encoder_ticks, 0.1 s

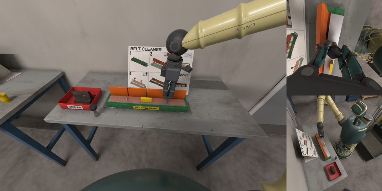R joints 158 38 36 128 131 64 163, 535 -177 941, 0 0 -100, -95 30 0, 37. Torso joints 430. Camera 134 -10 1286, 74 -7 -67, -10 -99 0
3842,2480,2454,3505,3533,2781,3899,37,430

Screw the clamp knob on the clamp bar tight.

3847,2476,2448,3505,3538,2776,3922,1,430
